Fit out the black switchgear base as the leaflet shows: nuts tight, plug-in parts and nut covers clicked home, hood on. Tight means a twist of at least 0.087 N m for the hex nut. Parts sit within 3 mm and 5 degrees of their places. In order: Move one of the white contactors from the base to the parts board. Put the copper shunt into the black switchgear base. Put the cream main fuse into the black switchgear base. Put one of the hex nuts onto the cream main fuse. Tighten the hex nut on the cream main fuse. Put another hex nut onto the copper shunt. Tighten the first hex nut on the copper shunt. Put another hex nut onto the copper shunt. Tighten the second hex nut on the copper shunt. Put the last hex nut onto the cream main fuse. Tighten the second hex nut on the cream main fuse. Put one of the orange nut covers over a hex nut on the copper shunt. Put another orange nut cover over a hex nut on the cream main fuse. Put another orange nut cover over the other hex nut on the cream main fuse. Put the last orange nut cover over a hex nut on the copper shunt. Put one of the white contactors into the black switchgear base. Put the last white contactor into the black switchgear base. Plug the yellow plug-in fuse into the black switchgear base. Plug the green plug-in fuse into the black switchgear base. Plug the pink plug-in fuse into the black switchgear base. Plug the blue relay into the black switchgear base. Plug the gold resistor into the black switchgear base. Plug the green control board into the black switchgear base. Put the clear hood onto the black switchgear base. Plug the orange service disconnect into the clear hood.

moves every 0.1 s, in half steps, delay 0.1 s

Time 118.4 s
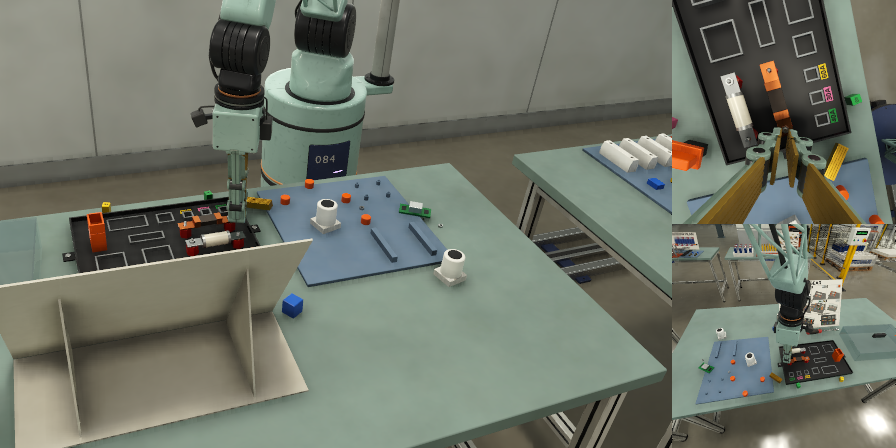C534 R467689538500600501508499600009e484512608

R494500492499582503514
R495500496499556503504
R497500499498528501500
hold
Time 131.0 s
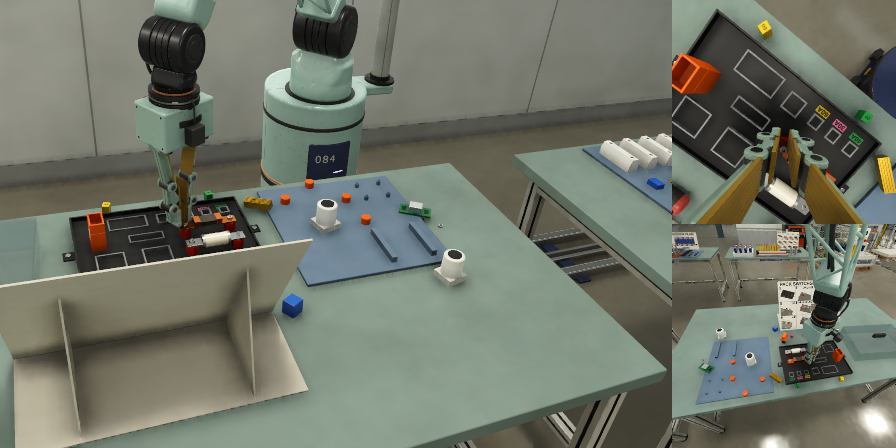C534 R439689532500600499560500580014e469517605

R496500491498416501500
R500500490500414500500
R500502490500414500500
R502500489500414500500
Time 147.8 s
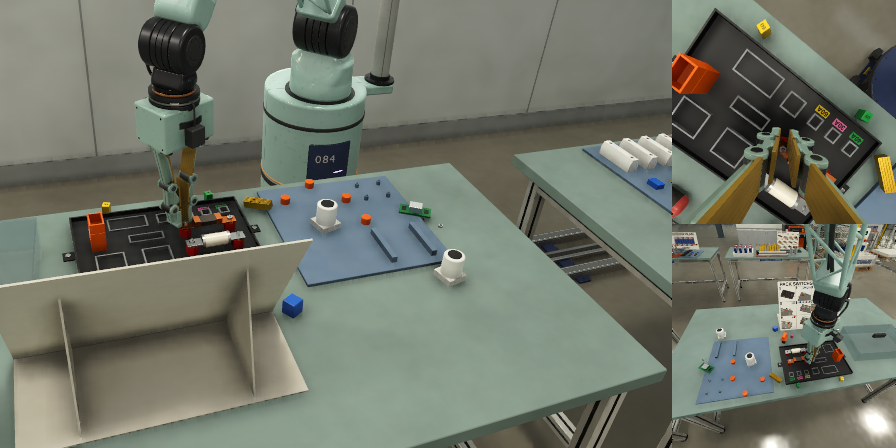C534 R439689532500600500561500579013e469517605

R497500492500432500500
R496500491500416500500
R496500491500416500500
R498500489500416500500
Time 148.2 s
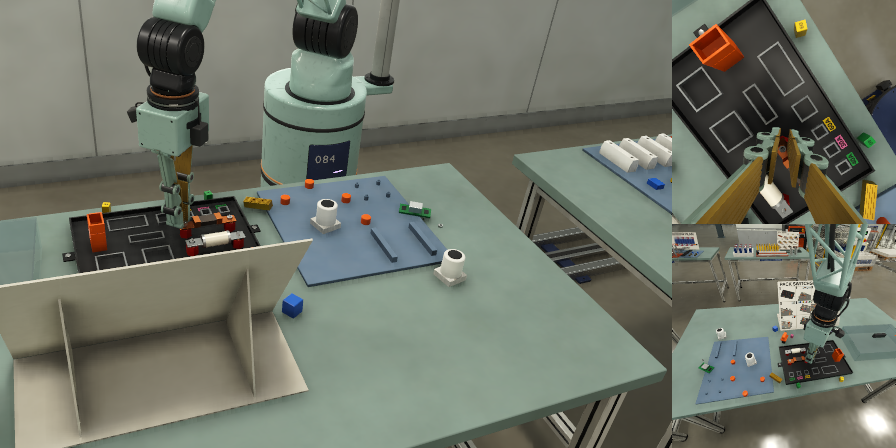C534 R439689530500600500527500596013e469518604

R500500490500414500500
R503500491500414500500
R505500489498414501500
R506502491498412501500
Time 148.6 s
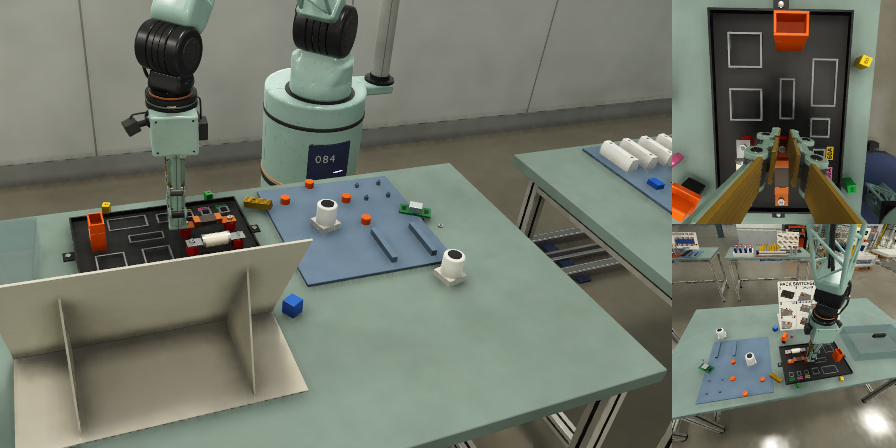C534 R439689528500600500466500594013e469518603

R507500493500412500500
R509500492500412500500
R510500493500412500500
R509500496500414500486
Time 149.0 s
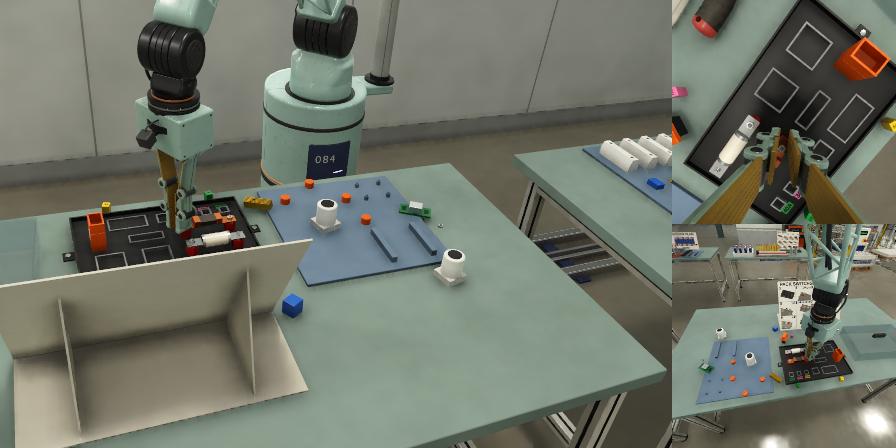C534 R440689526500600500417500556014e469519602

R508500497500438500500
R504500499500472500500
R498500501499518498500
R491500504499560498500
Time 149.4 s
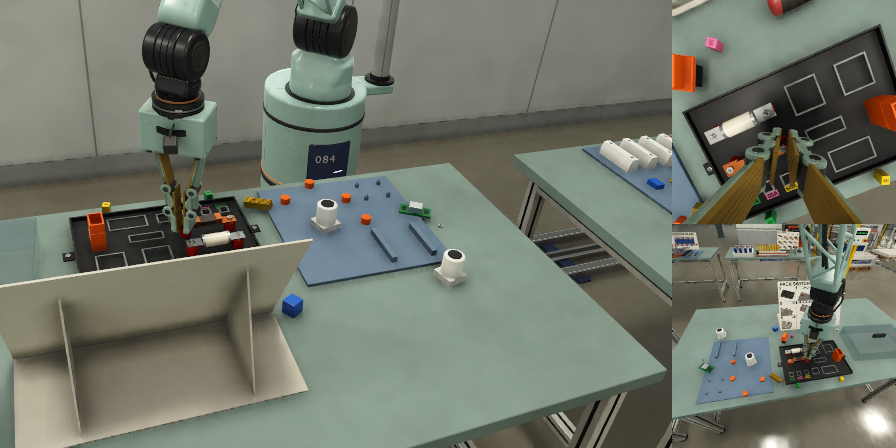C534 R442689526500600501401499515010e471519601

R489500505499584498500
R490500507501590502500
R491500508501590502500
R492500510501588502500
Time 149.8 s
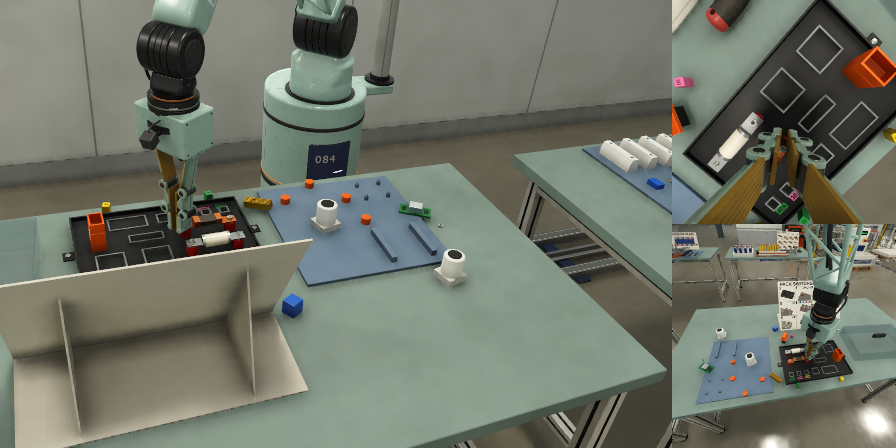C534 R440689527501600499421501561009e469519602

R492500510501586502500
R495500511503586501500
R498500511503586501500
R498500511502586499500
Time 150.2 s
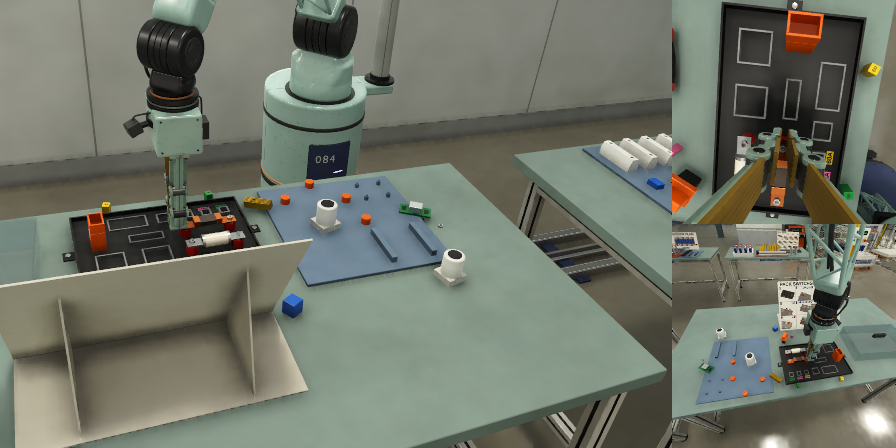C534 R439689528500600499472501596009e469518603

R501500512502584499500
R502500511502584499500
R504500509503584501514
R503500508503566501504
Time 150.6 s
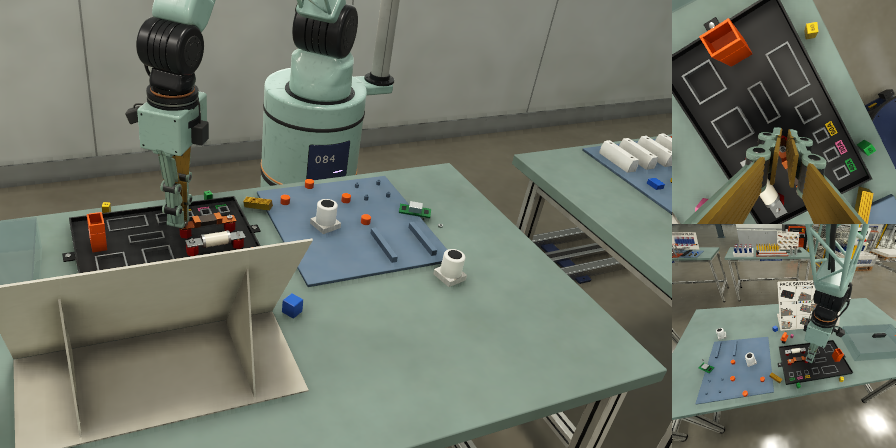C534 R439689531500600499533501594009e469517605

R501500504502536499500
R500500500502492499500
R498500494502450499500
R498500489502422499500
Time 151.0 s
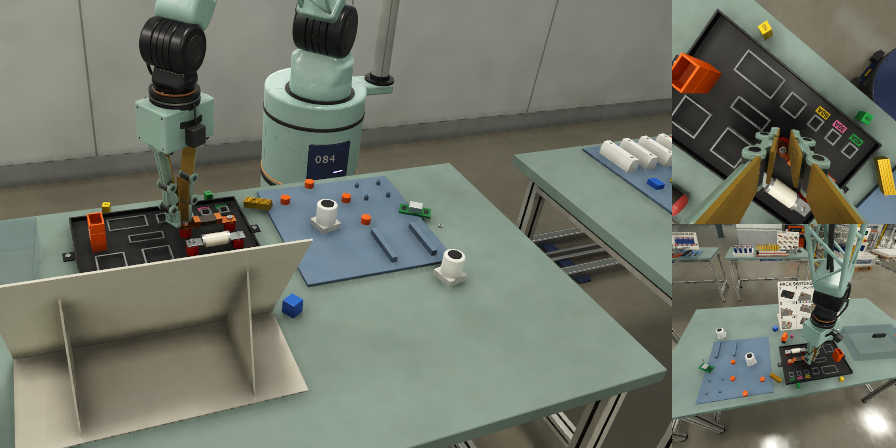C534 R439689532500600500557500582014e469517605

R498500489500414500500
R499500488500414500500
R500500490500416500500
R500502490500414500500
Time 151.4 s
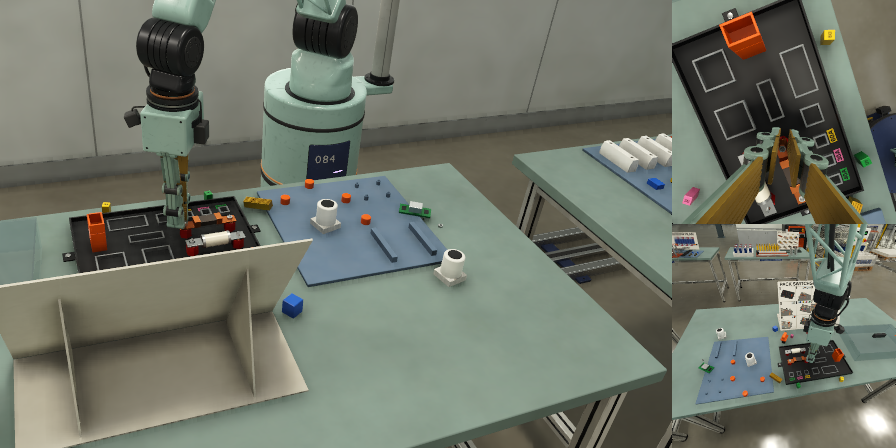C534 R439689530500600500503500600013e469518604

R503502491500412500500
R505500489500412500500
R506500491500412500500
R507500493499412498500
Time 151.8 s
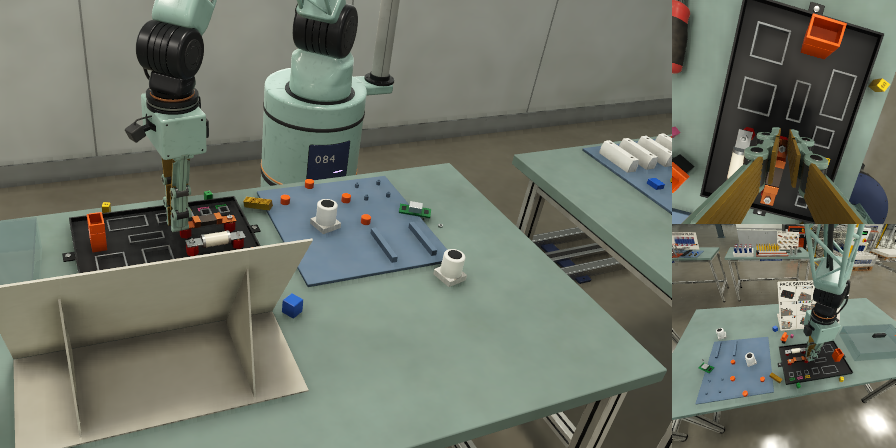C534 R440689527500600501443500582013e469519602

R510500493499412498500
R511500495498414501500
R511500498498428501486
R506500498500456500500
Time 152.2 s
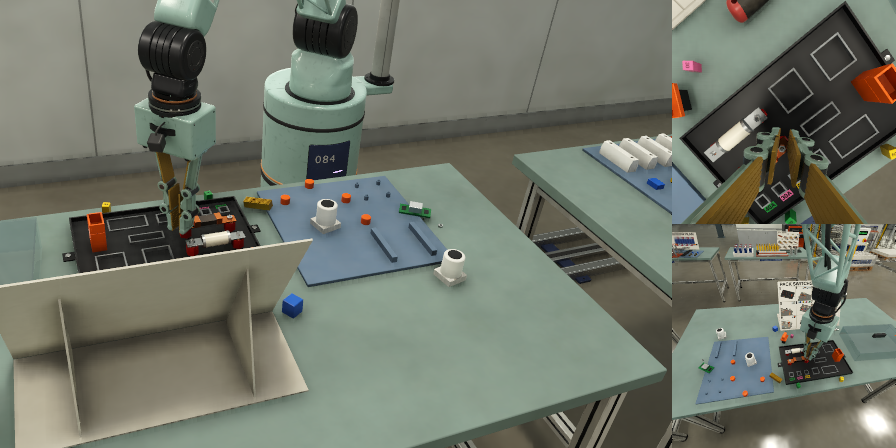C534 R441689526500600500406500533013e470519602

R498500501500498500500
R494500502500544500500
R489500505499576498500
R490500507500588500500
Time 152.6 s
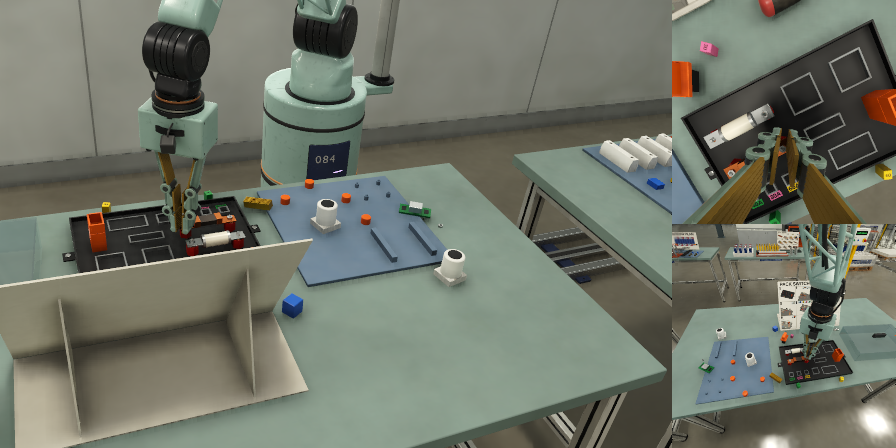C534 R442689526500600500402500521010e470519602

R491500508500590500500
R491500508501590502500
R492500510503590501500
R493500512503588501500
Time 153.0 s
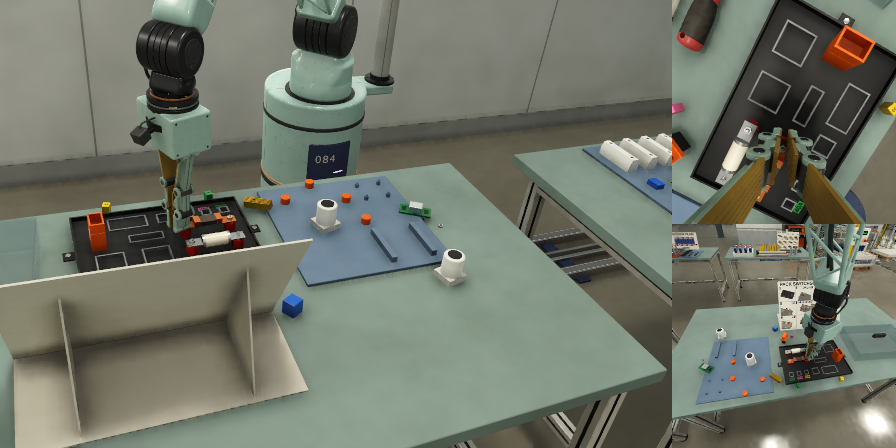C534 R440689527501600499438501579009e469518603

R496500512503588501500
R498500511501586502500
R500500510503584501500
R502500511502584499500
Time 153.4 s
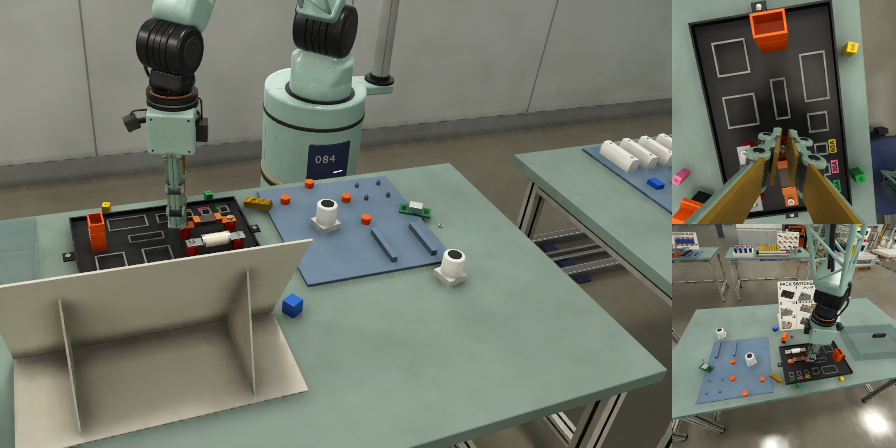C534 R439689529500600499497501600009e469518604

R502500511502584499500
R504500509502576499514
R502500506502548499504
R501500502502522499500
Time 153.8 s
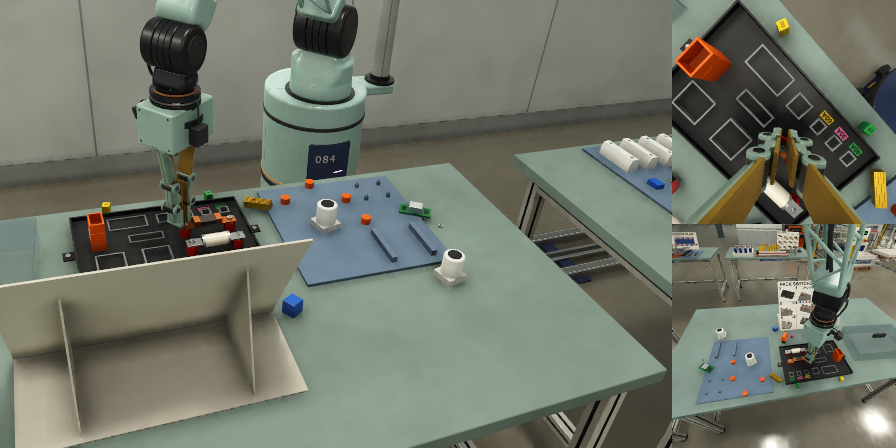C534 R440689531500600499553501585009e469517605

hold
hold
hold
hold
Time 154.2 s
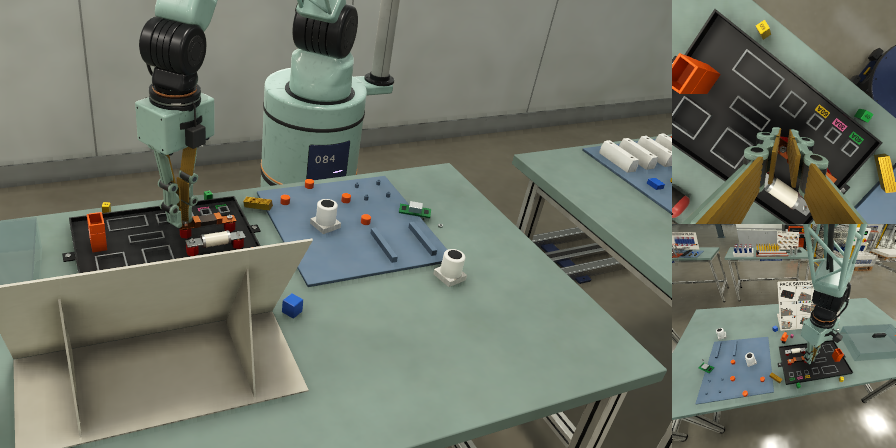C534 R440689532500600500561500579013e469517605

R498500497500466500500
R497500492500432500500
R496500491500416500500
R498500489500414500500
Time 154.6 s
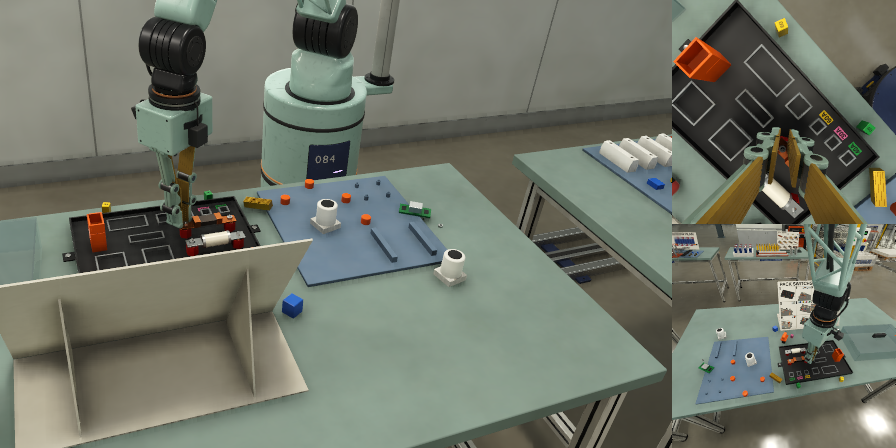C534 R439689531500600500541500591013e469517605

R498500489500414500500
R500500490500414500500
R503500491500414500500
R505500489500414500500
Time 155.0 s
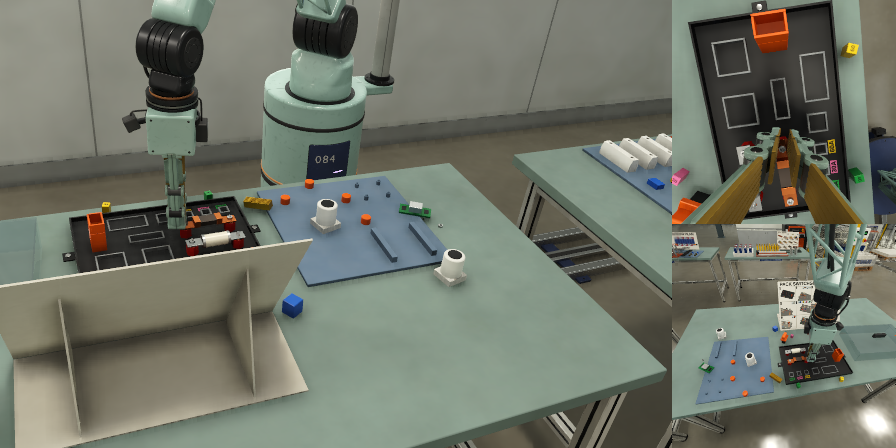C534 R439689529500600500481500598013e469518603

R505500489500414500500
R506500491500412500500
R508500494500412500500
R511502495500412500500
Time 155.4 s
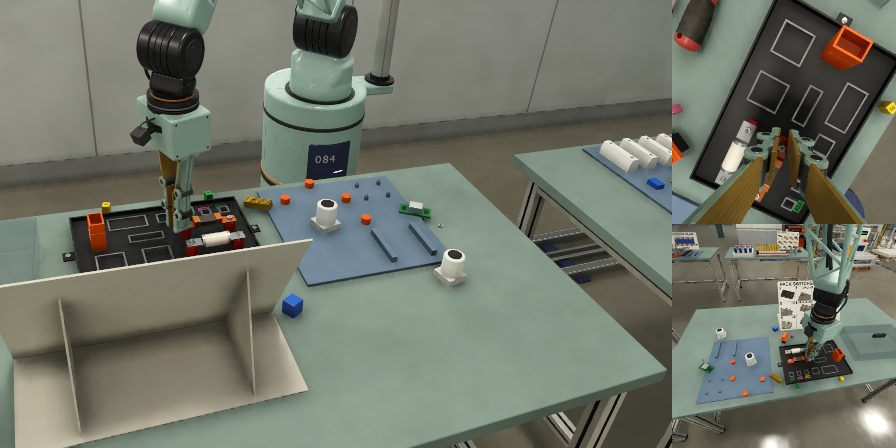C534 R440689527500600500427500568014e469519602

R509502496500414500486
R508500497499438498500
R504500499499470498500
R498500501500518500500
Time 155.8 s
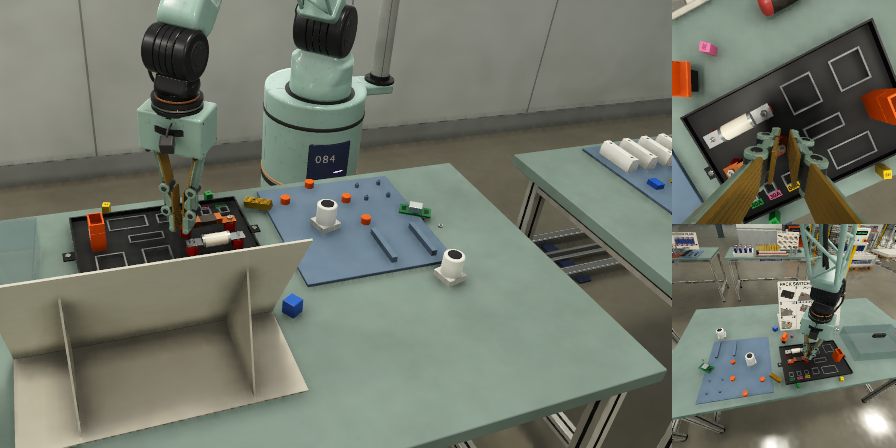C534 R442689526500600500402500518012e470519602

R492500503500560500500
R489500505500584500500
R490500507500588500500
R491500508501588502500
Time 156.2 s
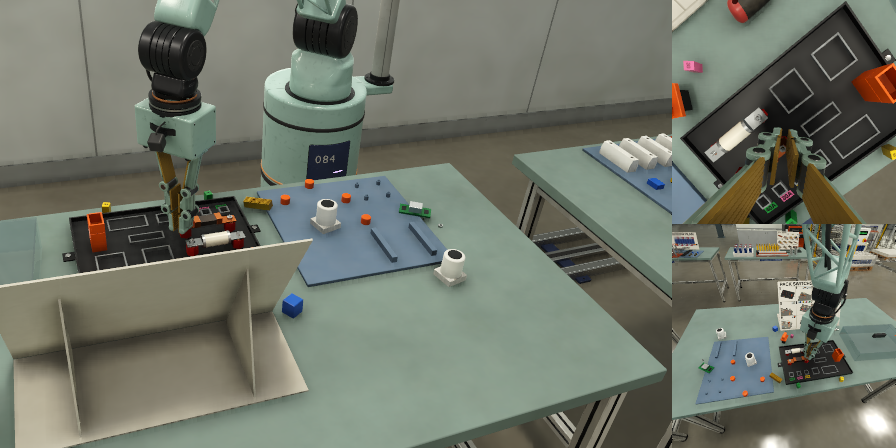C534 R441689526501600499412501547009e469519602

R491500508501588502500
R492500510503588501500
R495500511503588501500
R498500511503586501500
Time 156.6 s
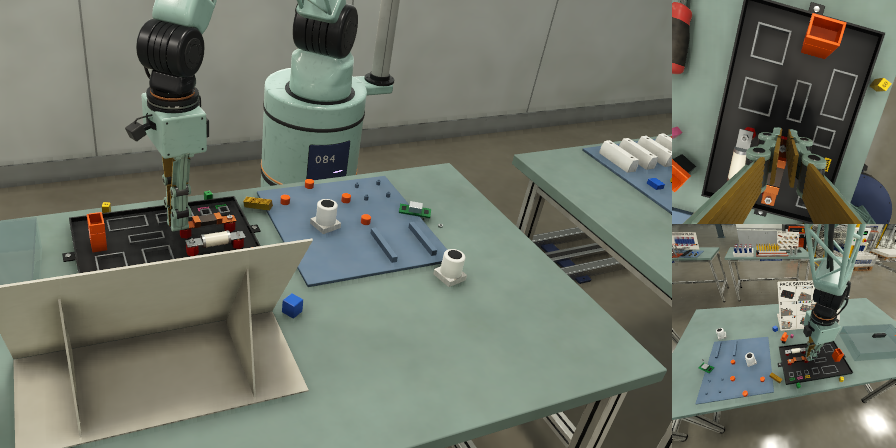C534 R439689528501600499457501591009e469518603

R498500511501584502500
R500500510502584499500
R502500511503586498500
R502500511502584499515
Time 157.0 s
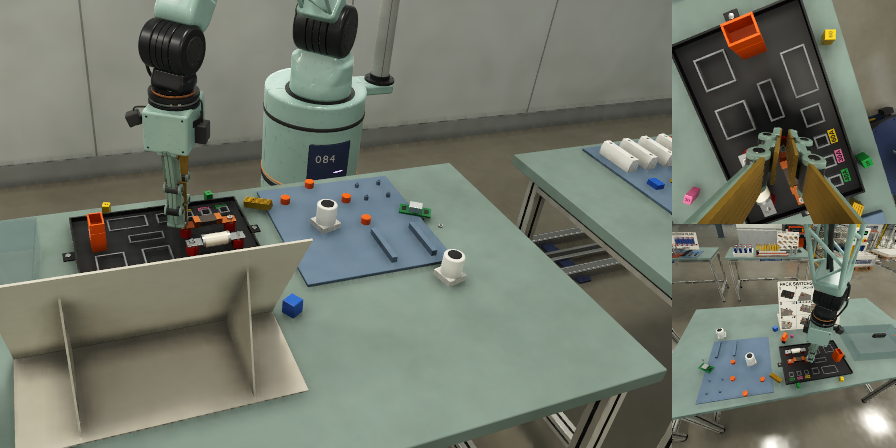C534 R439689530500600499518501598009e469517604

R503500508501564502504
R501500504501536502500
R502500499502494499500
R498500494502450499500
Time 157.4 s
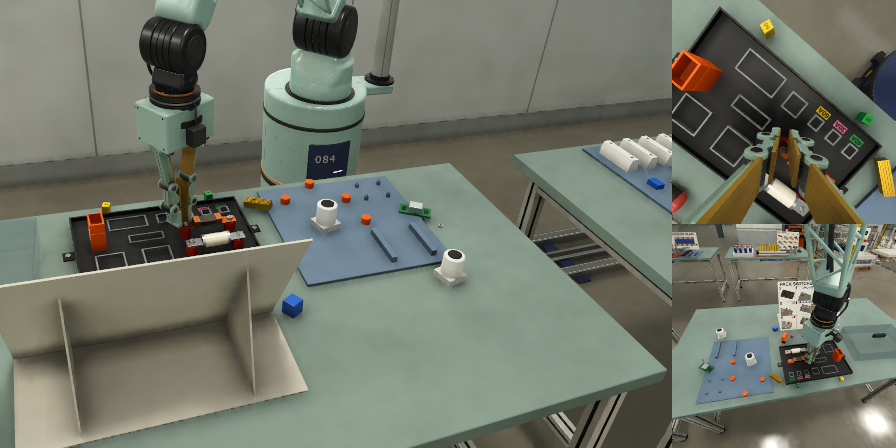C534 R439689532500600499560501580013e469517605

R496500491502422499500
R498500489500414500500
R498500489500414500500
R500500490500414500500
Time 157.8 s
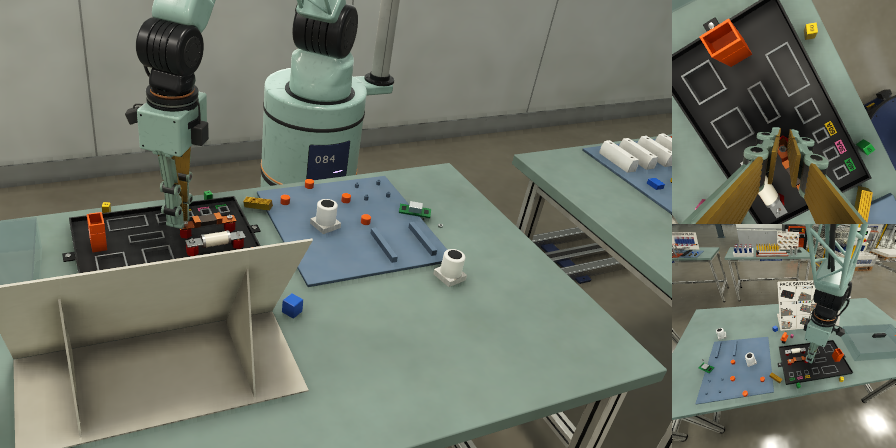C534 R439689530500600500518500598013e469518604

R502500489500414500500
R503500491498414501500
R505502489498412501500
R506500491500412500500
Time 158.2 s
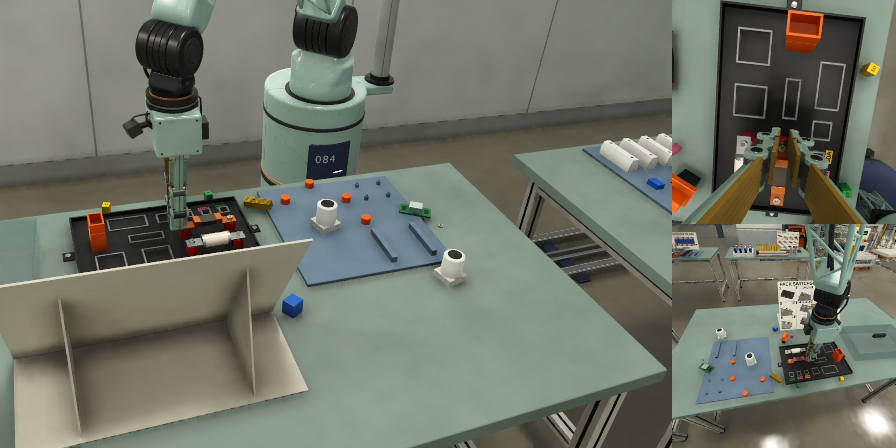C534 R439689528500600500457500591013e469518603

R507500493500412500500
R508500494500412500500
R511500495500412500500
R509500496500428500486
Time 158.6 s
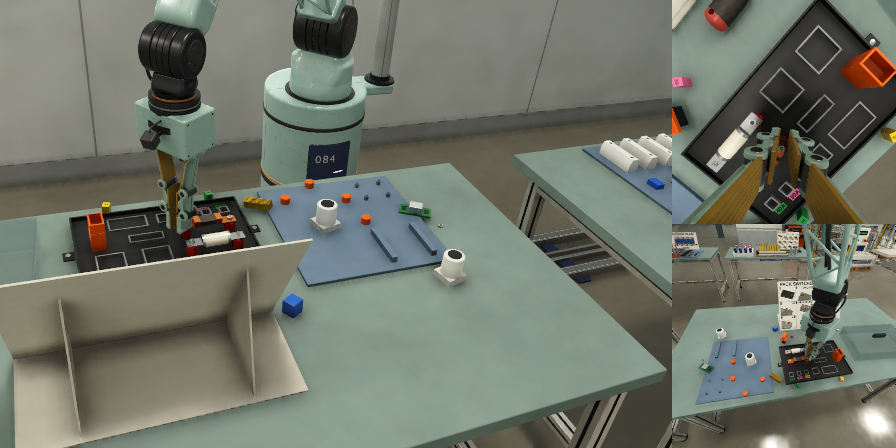C534 R441689526500600500412500547014e470519602

R507500500499456498500
R501500502499498498500
R492500503500546500500
R489500505500578500500
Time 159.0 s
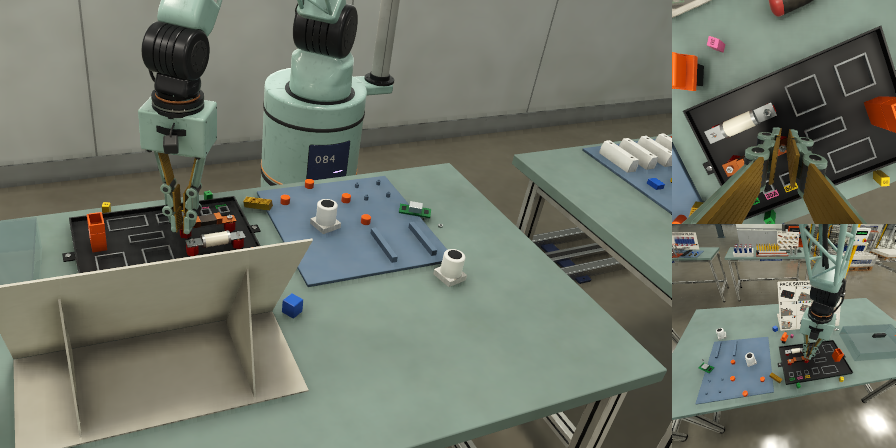C534 R442689526500600500401500516011e470519602

R490500507500588500500
R490500507501590502500
R491500508503590501500
R492500510503590501500
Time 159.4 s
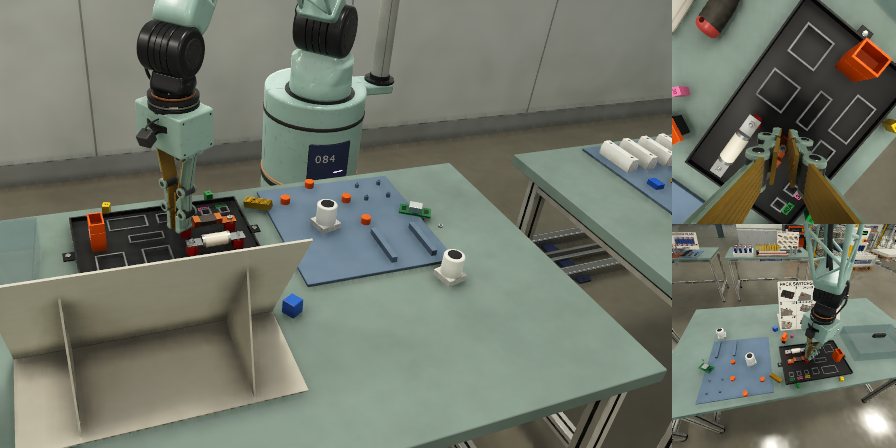C534 R440689527501600499427501568010e469518603

R493500512501588502500
R495500511501586502500
R498500511503586501500
R500500510503584498500
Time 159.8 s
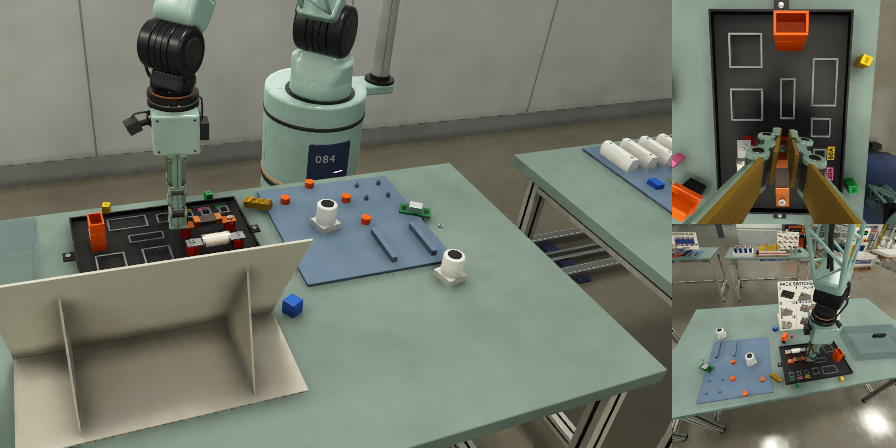C534 R439689529500600499481501598010e469518604

R501500512502584499500
R502500511501584502500
R504500509503576501515
R502500506503548498503
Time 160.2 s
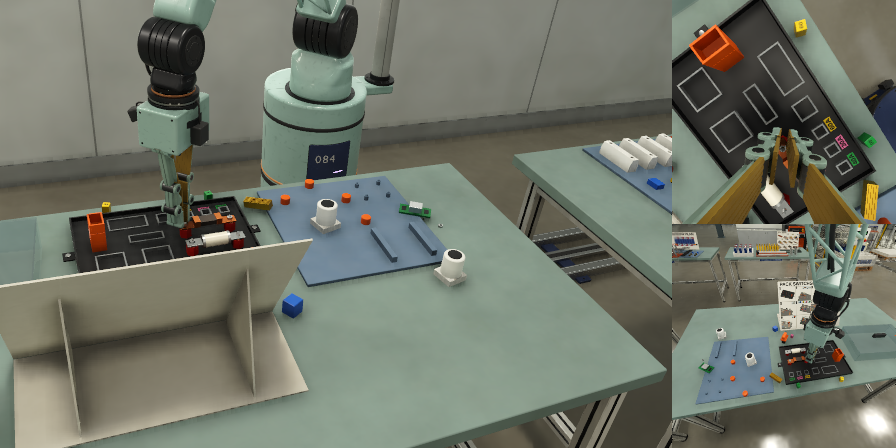C534 R439689531500600499541501591010e469517605

R499500503502522499500
R501500502502506499500
hold
hold
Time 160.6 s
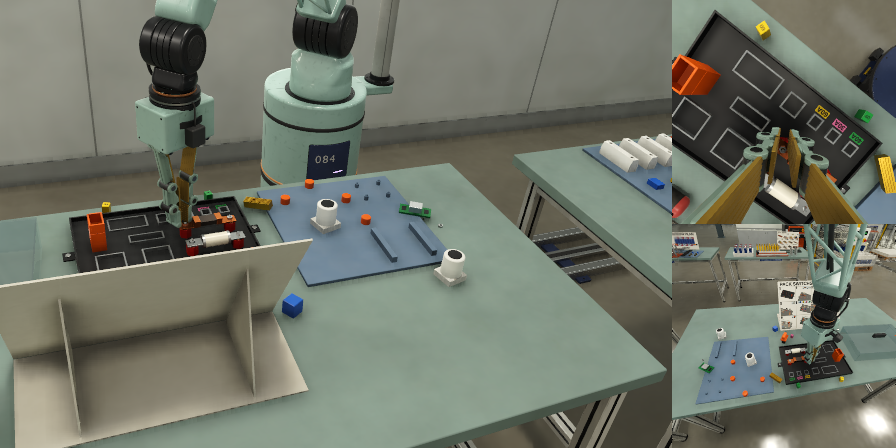C534 R439689532500600500561500579013e469517605

hold
hold
hold
R499500496500466500500
R497500492500432500500
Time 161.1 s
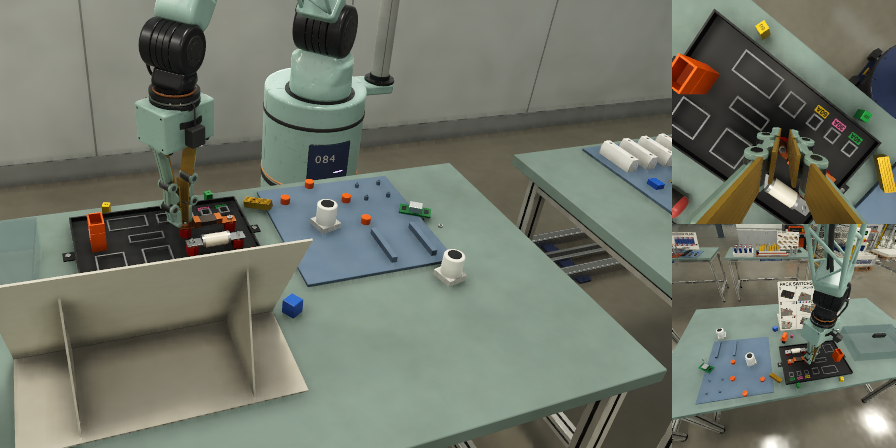C534 R440689532500600500560500580013e469517605

R495500489500416500500
R497500488500414500500
R499500488500412500500
R502500492500412500500
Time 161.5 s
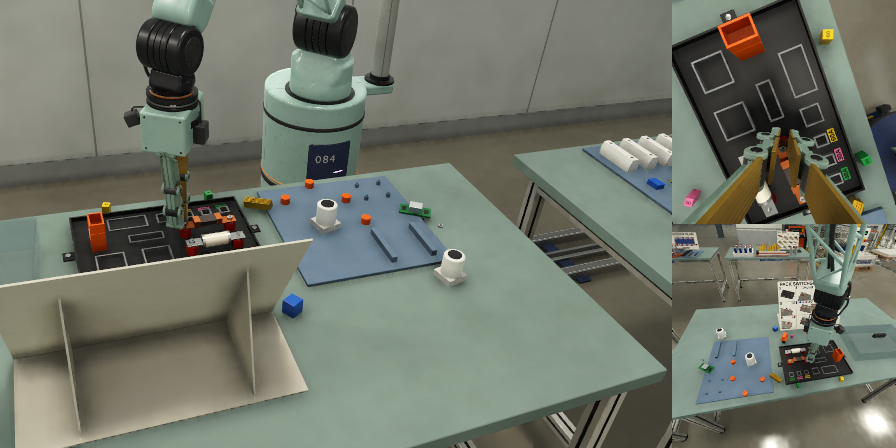C534 R439689529500600500504500600014e469518604

R503500491500414500500
R505500489500414500500
R506502491500412500500
R506500491499412498500
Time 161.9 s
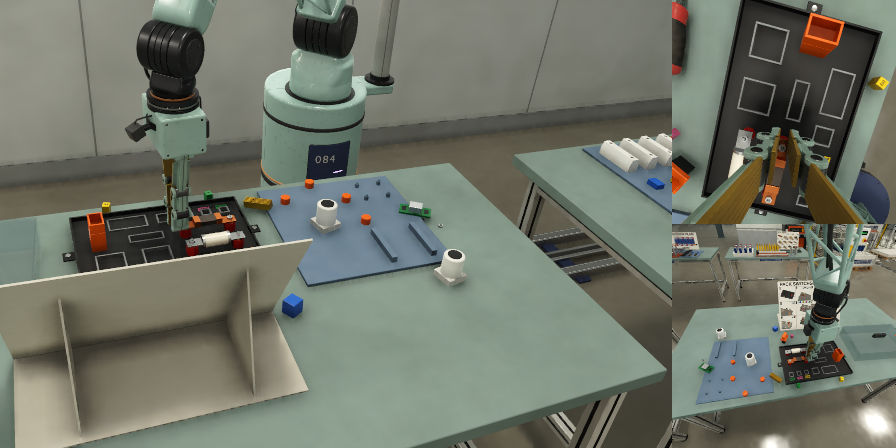C534 R440689528500600501445500583014e469519603

R505500494499430498486
R504500495500460500500
R500500500498504501500
R496500505498548501500
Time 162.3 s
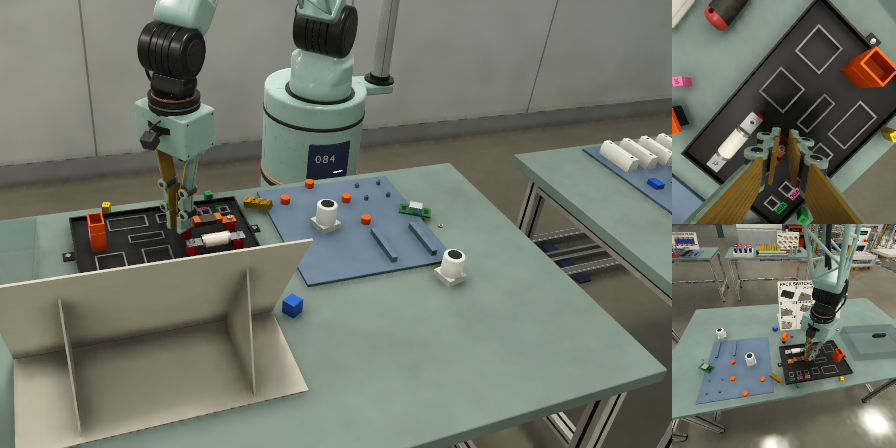C534 R441689526500600500416500554010e469519602

R491500508499576498500
R492500510502588499500
R493500512502590499500
R496500512501588502500
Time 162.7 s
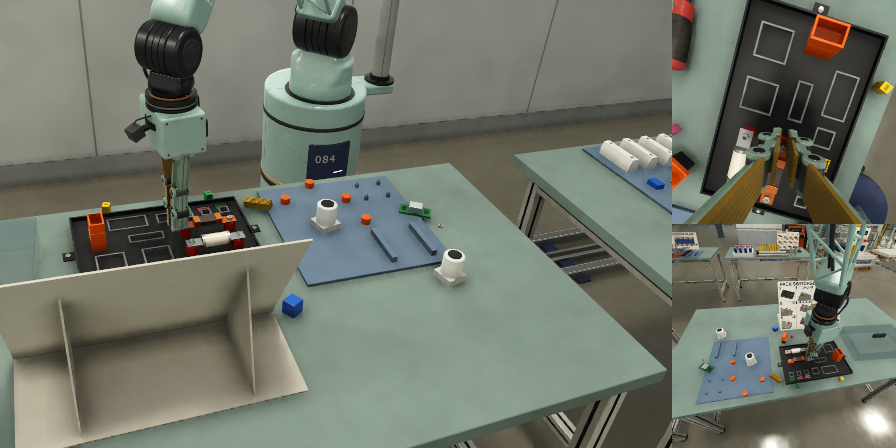C534 R439689528501600500455501589009e469519603

R498500511501588502500
R498500511503588501500
R501500512503586498500
R502500511503584498500
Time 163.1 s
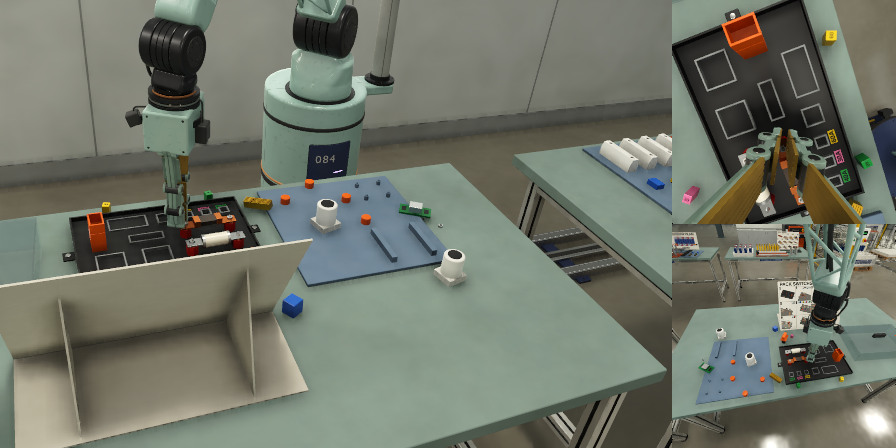C534 R439689530500600499517501599009e469517604

R504500509502578499515
R502500506501554502504
R502500503503526501500
R501500502503508501500
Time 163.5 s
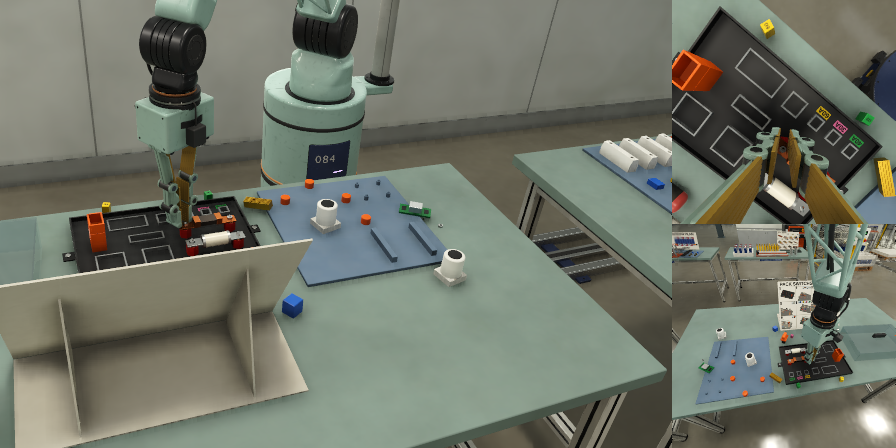C534 R439689532500600499560501580020e469517605

hold
hold
hold
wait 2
R499500496500466500500
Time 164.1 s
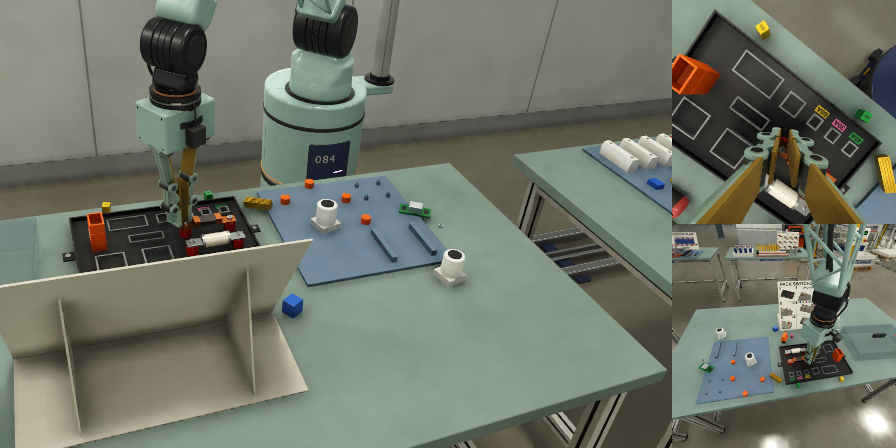C534 R439689532500600500561500579013e469517605

R497500492500432500500
R496500491502414499500
R497500488500414500500
R499500488499416498500
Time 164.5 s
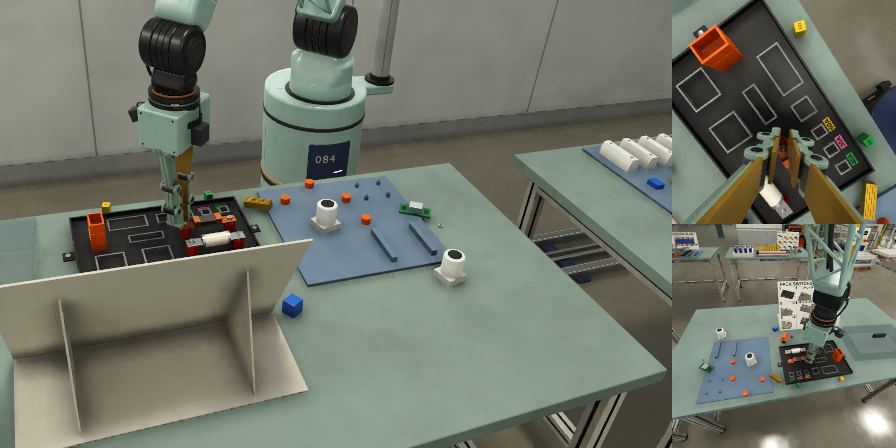C534 R439689531500600500527500596014e469517604

R500500490500416500500
R500500490500414500500
R505502489500412500500
R506500491500412500500
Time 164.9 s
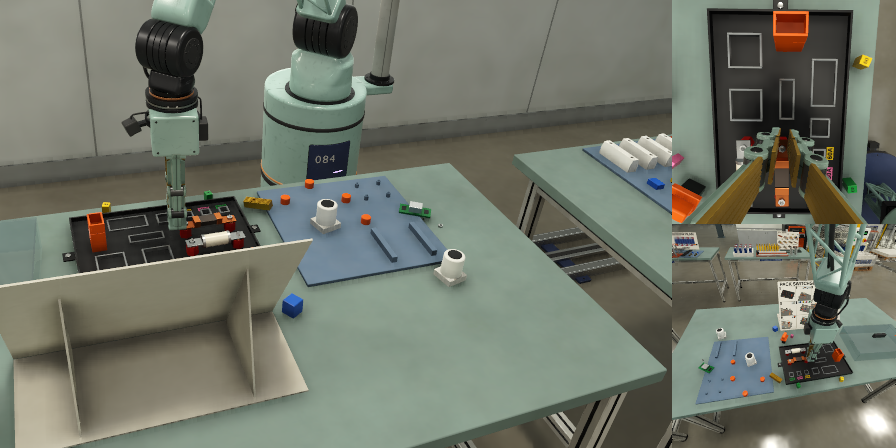C534 R439689528500600500466500594013e469518603

R509500492500412500500
R509500492500412500500
R508500494499412498500
R509502496499414498487
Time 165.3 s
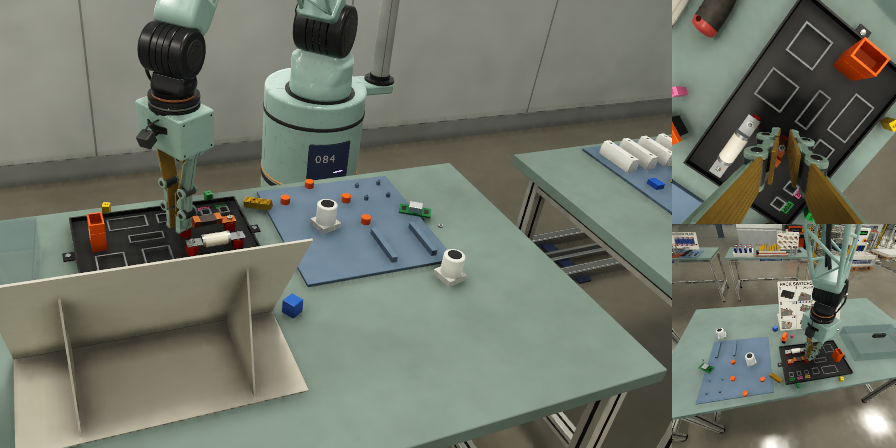C534 R440689527500600501417500556014e470519602

R509500499498438501500
R504500499498470501500
R497500502500518500500
R491500504502562499500
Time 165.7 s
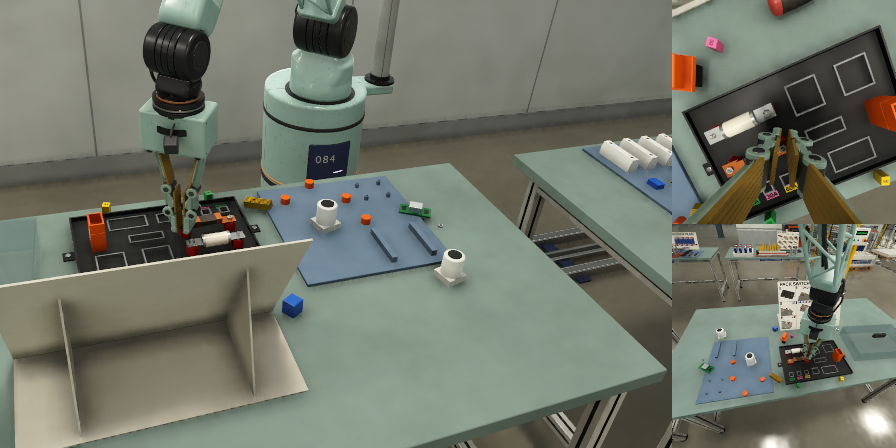C534 R442689526500600500401500514010e471519602

R489500505500586500500
R490500507500590500500
R491500508500590500500
R492500510503590501500
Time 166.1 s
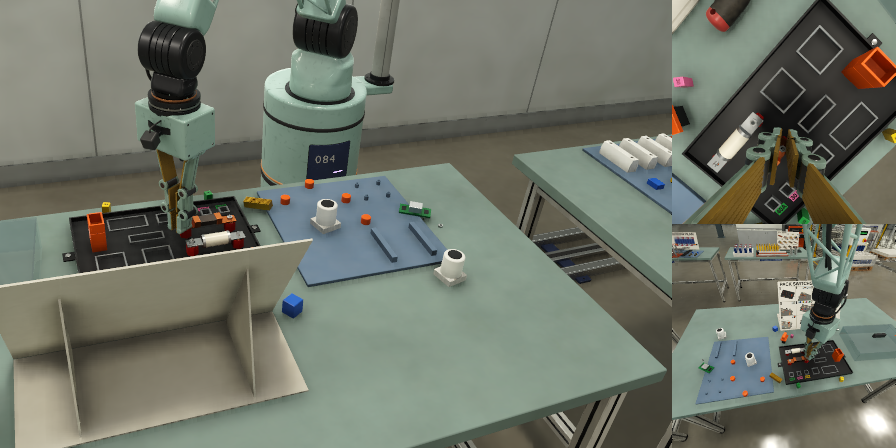C534 R440689527501600499420501561009e469519602

R493500512503588501500
R495500511503588501500
R498500511503586501500
R498500511503584501500
